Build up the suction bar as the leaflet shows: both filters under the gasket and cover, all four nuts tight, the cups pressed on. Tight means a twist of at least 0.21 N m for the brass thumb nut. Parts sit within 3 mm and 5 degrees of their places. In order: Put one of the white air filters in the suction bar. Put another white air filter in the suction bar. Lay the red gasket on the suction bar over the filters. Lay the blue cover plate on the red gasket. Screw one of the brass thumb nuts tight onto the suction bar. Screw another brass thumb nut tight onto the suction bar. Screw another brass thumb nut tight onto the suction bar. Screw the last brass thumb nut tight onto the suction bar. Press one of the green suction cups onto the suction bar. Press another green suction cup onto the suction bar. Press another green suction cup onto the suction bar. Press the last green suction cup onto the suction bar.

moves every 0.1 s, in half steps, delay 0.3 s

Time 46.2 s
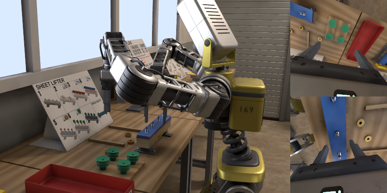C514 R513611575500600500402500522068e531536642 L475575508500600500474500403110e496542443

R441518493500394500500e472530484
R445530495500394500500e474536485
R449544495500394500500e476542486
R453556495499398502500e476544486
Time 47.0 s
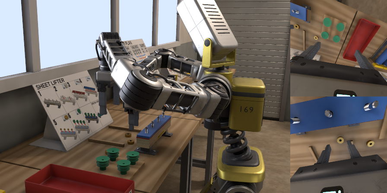C514 R490616572500600500472500404052e521548636 L473575501500600500474500403110e499544438

R500516500
hold
hold
hold
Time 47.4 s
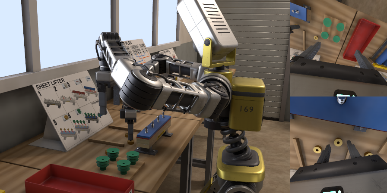C514 R487627572500600500505500400052e519555634 L473575501500600500474500403110e499544438

R502508501
R502516501
R502520501
R502518501
R500516500
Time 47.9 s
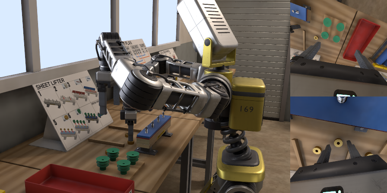C514 R487629572500600500504500400052e519555634 L473575501500600500474500403110e499544438

R499512502
R499508502
R499506502
hold
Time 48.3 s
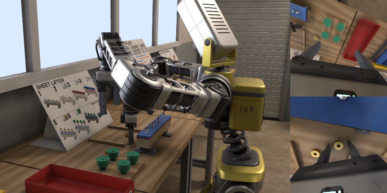C514 R487632572500600500504500400052e518557634 L473575501500600500474500403110e499544438

hold
R500500500500500500464
hold
hold
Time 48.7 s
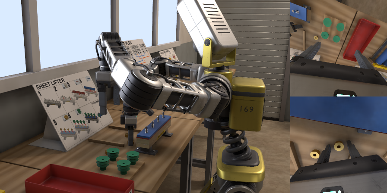C514 R487633572500600500504500400052e518558634 L473575501500600500474500403110e499544438

hold
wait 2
R501480498500494500500
R505458494500486500500
R513432484500474500500
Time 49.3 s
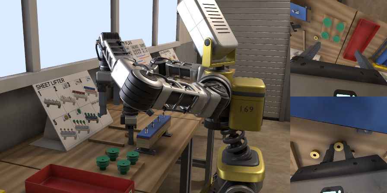C514 R487633572500600500504500400029e518558634 L473575501500600500474500403110e499544438

R521412472500462500500
R531402460500452500500e499446479
R542406447500446500500e496446471
R547420436500448500500
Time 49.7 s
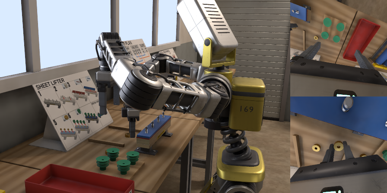C514 R489622570500600500519500402029e519554634 L473575501500600500474500403110e499544438

R547438434501456498500
R539468444501472498500
R530496459500486500500
R517512475498494499500
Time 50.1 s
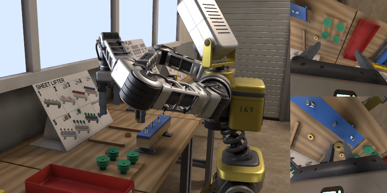C514 R498603557500600500555500416029e518543628 L473575501500600500474500403110e499544438

R505518489498498499500
R499512497
R500504500
hold
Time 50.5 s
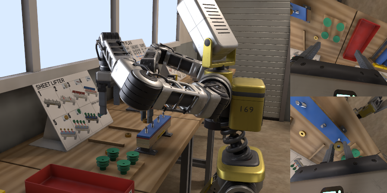C514 R503602549500600500564500423029e515541621 L473575501500600500474500403110e499544438

R500500500
hold
R501504498
R501508498
R501510498
R498510499
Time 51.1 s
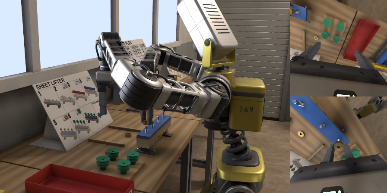C514 R503603549500600500564500423029e514542620 L473575501500600500474500403110e499544438

R498510499
R500510500
R500510500
R500512500
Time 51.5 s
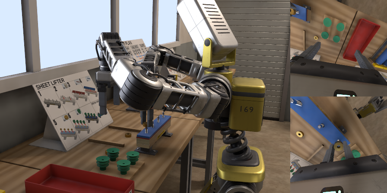C514 R503605549500600500564500423029e514543620 L473575501500600500474500403110e499544438

R500510500
R500510500
R502510501
R503510499
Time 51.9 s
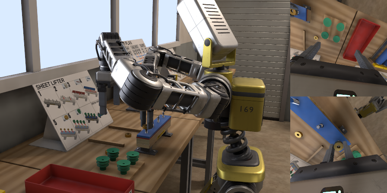C514 R503608549500600500564500423029e514544620 L473575501500600500474500403110e499544438

R500510500
R500510500
R500510500
R501508498
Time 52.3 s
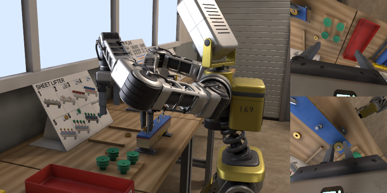C514 R504610549500600500564500423029e513546620 L473575501500600500474500403110e499544438

hold
R500500500
hold
hold
hold
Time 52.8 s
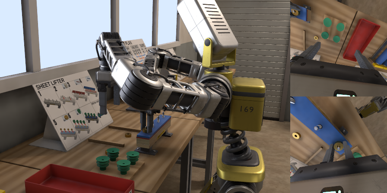C514 R503611549500600500564500423029e513546620 L473575501500600500474500403110e499544438

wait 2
R501500498500548500500
R501500498500594500500
R501500498500610500500
R501500498500612500500e503478495
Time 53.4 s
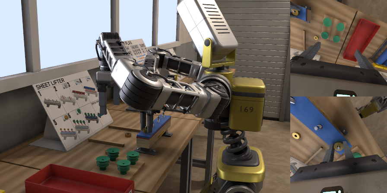C514 R503611549500600500564500423029e513546620 L473575501500600500474500403110e499544438

R499500497500612500500e505476494
R499500497500610500500e505480494
R500500500500610500500e505482494
R500500500500612500500e505478494
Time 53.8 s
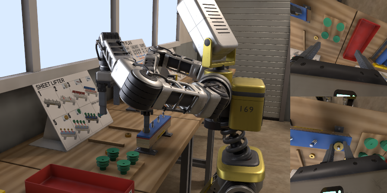C514 R503611549500600500491500400029e514543619 L473575501500600500474500403110e499544438

R500500500500612500500e504478493
R500500500500612500500e506478492
R500502500500612500500e507476490
R500502500500612500500
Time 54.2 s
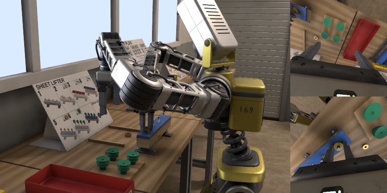C514 R503611549500600500419500441029e515538618 L473575501500600500474500403110e499544438

R500502500500610500500
R500502500500610500500
R500502500500612500500e512470486
R502500501500612500500
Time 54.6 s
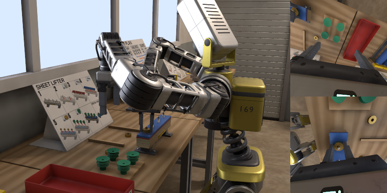C514 R503611549500600500403500523029e516533616 L473575501500600500474500403110e499544438

R503502499500612500500
R503502499500612500500
R503502499500610500500
R503502499500610500500e517466475
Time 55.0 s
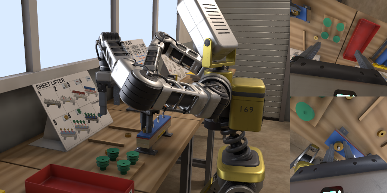C514 R503611549500600500444500583029e519527613 L473575501500600500474500403110e499544438

R503502499500612500500e519464471
R503502499500612500500e519466471
R503502499500610500500e521468468
R501502498498604499500e521470468
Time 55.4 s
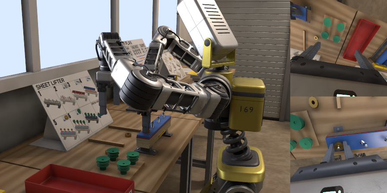C514 R503611549500600500535500594029e522520609 L473575501500600500474500403110e499544438

R501502498498564499500e513482479
R501502498500522500500e504494491
hold
hold
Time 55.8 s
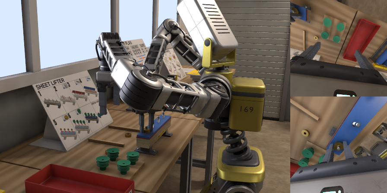C514 R503611549500600500589500545029e526513602 L473575501500600500474500403110e499544438

R500500500500500500500
hold
hold
hold
R500500500500500500514
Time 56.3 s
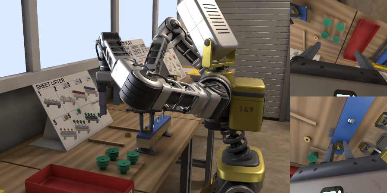C514 R503611549500600500596500527029e527512601 L473575501500600500474500403110e499544438

hold
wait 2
R500500500500496500500
R501500498500458500500
R501500498500414500500
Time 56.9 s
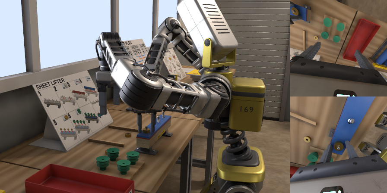C514 R503611549500600500596500526043e527512601 L473575501500600500474500403110e499544438

R500500500500392500500
R500500500500386500500
R498502499500386500500
R498502499500386500500
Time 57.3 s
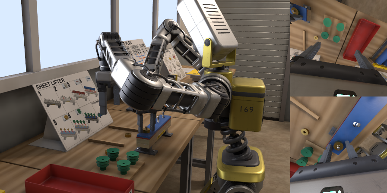C514 R504611549500600500583500556043e525515604 L473575501500600500474500403110e499544438

R500500500500386500500
R502500501500386500500
R500500500500386500500e490526515
R500500500500388500500e491524513
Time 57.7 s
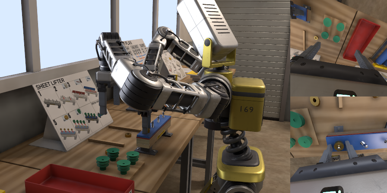C514 R503612549500600500510500600043e520523610 L473575501500600500474500403110e499544438

R500500500500388500500e491526513
R500500500500386500500e491526513
R500502500500386500500e490526511
R500502500500386500500e490526511
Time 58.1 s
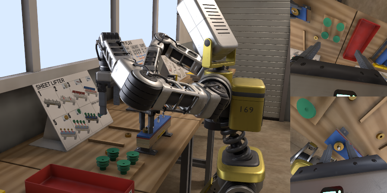C514 R503611549500600500438500579043e517530614 L473575501500600500474500403110e499544438

R500500500500386500500e493524510
R500500500500386500500e494524508
R501500498500386500500e495522506
R500500500500386500500e495520506
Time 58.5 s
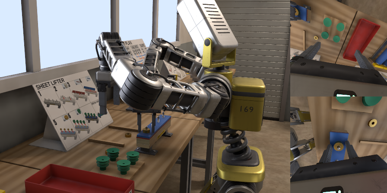C514 R503612549500600500400500493043e515536617 L473575501500600500474500403110e499544438

R500500500500386500500e495520506
R500502500500388500500e496520504
R500502500500386500500e496520503
R500500500500386500500e496518503
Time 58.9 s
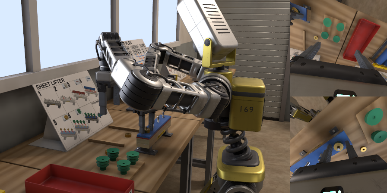C514 R503612549500600500442500419043e514541618 L473575501500600500474500403110e499544438

R500500500500386500500
R500500500500390500473
R500500500500426500500
R501500498500470500500
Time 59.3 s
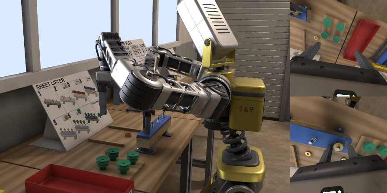C514 R503612549500600500514500401043e513545620 L473575501500600500474500403110e499544438

hold
hold
hold
R501500498500550500500
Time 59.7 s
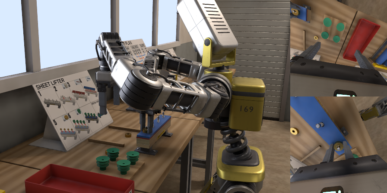C514 R503612549500600500572500430028e513548620 L473575501500600500474500403110e499544438

R501500498500598500500e503482495
R501500498500612500500e504478496
R501500498500612500500e504482496
R501500498500614500500e503482495
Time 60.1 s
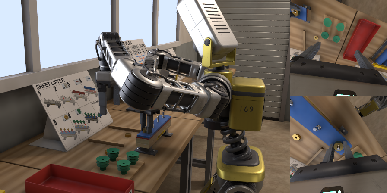C514 R503612549500600500561500421028e513547620 L473575501500600500474500403110e499544438

R501500498500614500500e503480495
R500500500500614500500e504480496
R500500500500614500500e505480494
R500500500500614500500e505480494
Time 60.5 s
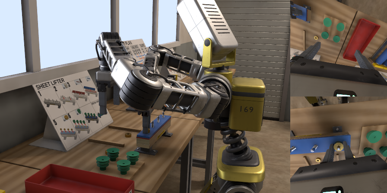C514 R503612549500600500479500402028e514543619 L473575501500600500474500403110e499544438

R500500500500614500500e506478492
R500500500500614500500e506476492
R500500500500614500500e507476490
R500500500500614500500e507476490
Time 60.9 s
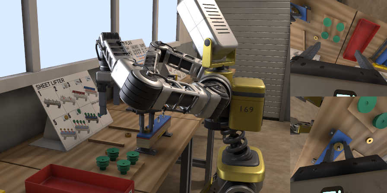C514 R503612549500600500412500453028e515538618 L473575501500600500474500403110e499544438

R500500500500614500500e508474488
R500500500500614500500e509472487
R500500500500614500500e510472485
R500500500500614500500e511472483
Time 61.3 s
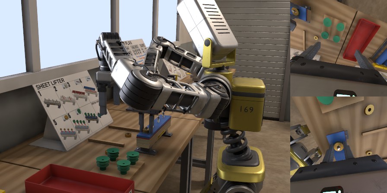C514 R503612549500600500407500537028e516533616 L473575501500600500474500403110e499544438

R500500500500614500500e513470482
R501500498500614500500
R501500498500614500500
R501500498500614500500
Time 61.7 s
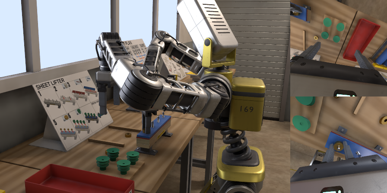C514 R503612549500600500480500598028e518527612 L473575501500600500474500403110e499544438

R501500498500614500500
R501500498500614500500
R501500498500606500500
R501500498500564500500
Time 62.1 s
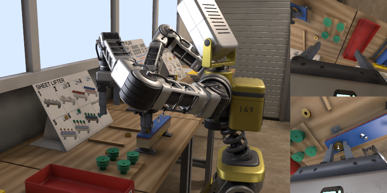C514 R503612549500600500562500578028e522520608 L473575501500600500474500403110e499544438

R501500498500522500500
hold
hold
R501500498500498500515
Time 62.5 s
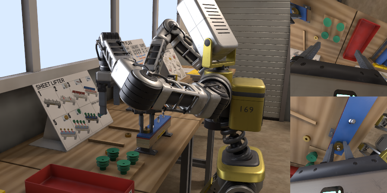C514 R503612549500600500596500528028e525514602 L473575501500600500474500403110e499544438

hold
hold
hold
R500500500500492500500
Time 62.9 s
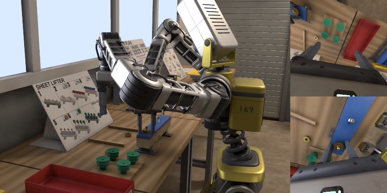C514 R503612549500600500596500528043e526514602 L473575501500600500474500403110e499544438

R500498500500452500500
R500498500500410500500
R499498502500392500500
R499500502500390500500
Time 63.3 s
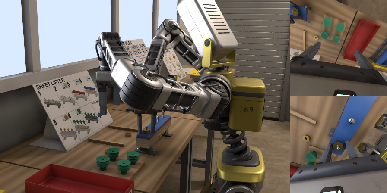C514 R504612549500600500595500530043e525514602 L473575501500600500474500403110e499544438

R500500500500388500500
R500500500500388500500e487528518
R500500500500388500500e487526516
R500500500500388500500e487528516
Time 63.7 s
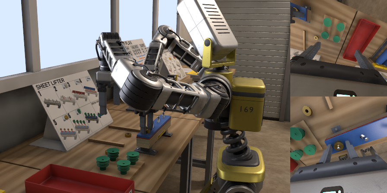C514 R503612549500600500549500587043e521521609 L473575501500600500474500403110e499544438

R498500499500390500500
R498500499500390500500
R500500500500388500500
R500500500500388500500
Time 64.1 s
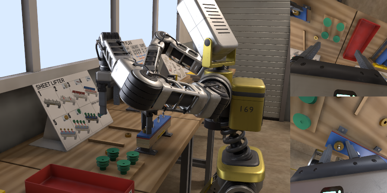C514 R503612549500600500455500590043e518527613 L473575501500600500474500403110e499544438

R500500500500388500500e493522510
R500502500500388500500e494520508
R502502501500388500500e494522508
R500500500500388500500e494522508
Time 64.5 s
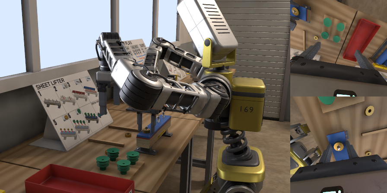C514 R503612549500600500403500525043e516534616 L473575501500600500474500403110e499544438

R500500500500388500500e495522506
R500500500500390500500e495520506
R500500500500390500500e496520504
R500500500500388500500e496518503
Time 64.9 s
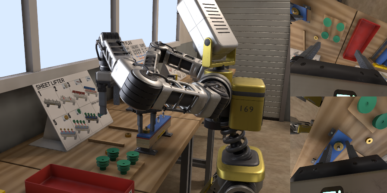C514 R503612549500600500418500443043e515539618 L473575501500600500474500403110e499544438

R502500501500388500500
R502500501500396500472
R500500500500436500500
R500500500500478500500
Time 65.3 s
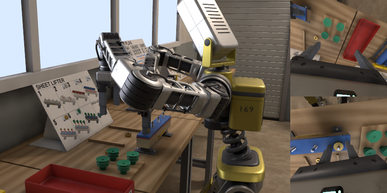C514 R503612549500600500478500402043e514543619 L473575501500600500474500403110e499544438

hold
hold
hold
R498500499500548500500
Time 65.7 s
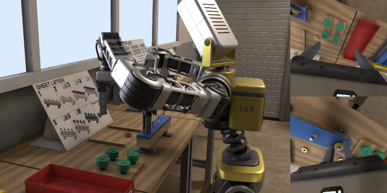C514 R504612549500600500528500404028e513546620 L473575501500600500474500403110e499544438

R498500499500596500500e503482495
R498500499500610500500e505478494
R498500499500612500500e505480494
R498500499500612500500e504480493
R498500499500612500500e504478493
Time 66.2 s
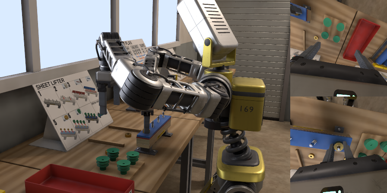C514 R504612549500600500503500400028e513544619 L473575501500600500474500403110e499544438

R500500500500612500500
R500500500500612500500
R500500500500612500500
R500500500500612500500
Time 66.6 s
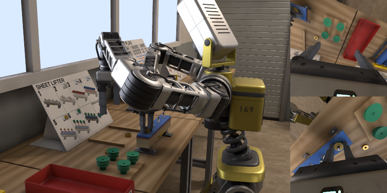C514 R503612549500600500420500440028e514539618 L473575501500600500474500403110e499544438

R500500500500612500500e509472487
R500500500500612500500e510468485
R500500500500612500500e509472487
R500500500500612500500e510472485
